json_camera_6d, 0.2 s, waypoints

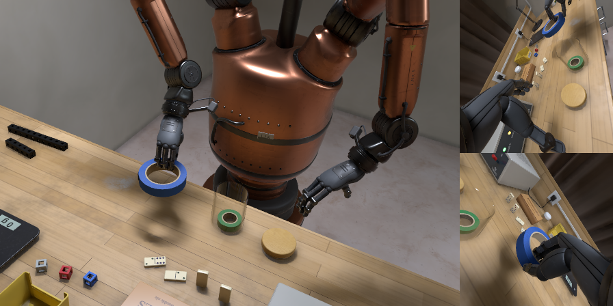R -141 26 1047, -11 82 56, -19 53 -82, 12, tips 13 25 104, 16 50 106, 3 49 106, -10 53 102. L 204 108 934, -11 79 60, 91 -16 37, 81, tips 13 22 96, 18 -101 97, 3 -101 98, -11 -102 95. Camera 1562, 11 -79 -60
{"right": {"position": [-0.141, 0.026, 1.047], "rotation": [0.976, 0.198, -0.093, -0.187, 0.534, -0.824], "gripper": 0.012, "thumb": [0.013, 0.025, 0.104], "index": [0.016, 0.050, 0.106], "middle": [0.003, 0.049, 0.106], "ring": [-0.010, 0.053, 0.102]}, "left": {"position": [0.204, 0.108, 0.934], "rotation": [-0.390, -0.589, 0.708, 0.915, -0.159, 0.372], "gripper": 0.081, "thumb": [0.013, 0.022, 0.096], "index": [0.018, -0.101, 0.097], "middle": [0.003, -0.101, 0.098], "ring": [-0.011, -0.102, 0.095]}}

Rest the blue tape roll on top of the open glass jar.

{"right": {"position": [-0.092, 0.027, 1.048], "rotation": [0.984, 0.170, -0.057, -0.142, 0.540, -0.830], "gripper": 0.000, "thumb": [0.014, 0.045, 0.097], "index": [0.016, 0.035, 0.100], "middle": [0.003, 0.043, 0.103], "ring": [-0.010, 0.051, 0.101]}, "left": {"position": [0.204, 0.108, 0.934], "rotation": [-0.390, -0.589, 0.708, 0.915, -0.159, 0.372], "gripper": 0.081, "thumb": [0.013, 0.023, 0.096], "index": [0.018, -0.101, 0.097], "middle": [0.003, -0.101, 0.098], "ring": [-0.011, -0.102, 0.095]}}
